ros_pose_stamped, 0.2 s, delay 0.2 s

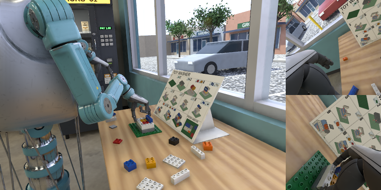R 448 -150 50, -6 -14 -99, 92 -40 0, 38, tips 16 10 124, 15 82 125, 6 45 63. L 396 104 243, 0 0 -100, -100 0 0, 96, tips 15 12 123, 21 -106 124, 4 -106 125. Base. Camera -122 -809 385, 64 73 -24, 74 -67 -7
right_pose: {position: {x: 0.4478, y: -0.1503, z: 0.0504}, orientation: {x: 0.835, y: 0.545, z: -0.066, w: 0.042}}
right_gripper: {position: 0.0385}
right_thumb: {thumb_x: 0.0159, thumb_y: 0.0101, thumb_z: 0.1244}
right_index: {index_x: 0.0152, index_y: 0.0823, index_z: 0.1254}
right_middle: {middle_x: 0.0061, middle_y: 0.0450, middle_z: 0.0627}
left_pose: {position: {x: 0.3962, y: 0.1036, z: 0.2426}, orientation: {x: -0.707, y: 0.707, z: 0.000, w: 0.000}}
left_gripper: {position: 0.0960}
left_thumb: {thumb_x: 0.0152, thumb_y: 0.0120, thumb_z: 0.1231}
left_index: {index_x: 0.0212, index_y: -0.1057, index_z: 0.1242}
left_middle: {middle_x: 0.0041, middle_y: -0.1062, middle_z: 0.1253}
base: {forward: 0.0000, left: 0.0000, turn_left: 0.000}

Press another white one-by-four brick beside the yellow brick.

right_pose: {position: {x: 0.4474, y: -0.1506, z: 0.0387}, orientation: {x: 0.835, y: 0.545, z: -0.067, w: 0.042}}
right_gripper: {position: 0.0237}
right_thumb: {thumb_x: 0.0165, thumb_y: 0.0369, thumb_z: 0.1203}
right_index: {index_x: 0.0169, index_y: 0.0570, index_z: 0.1213}
right_middle: {middle_x: 0.0061, middle_y: 0.0448, middle_z: 0.0631}
left_pose: {position: {x: 0.3964, y: 0.1035, z: 0.2426}, orientation: {x: -0.707, y: 0.707, z: 0.000, w: 0.000}}
base: {forward: 0.0001, left: 0.0002, turn_left: 0.000}
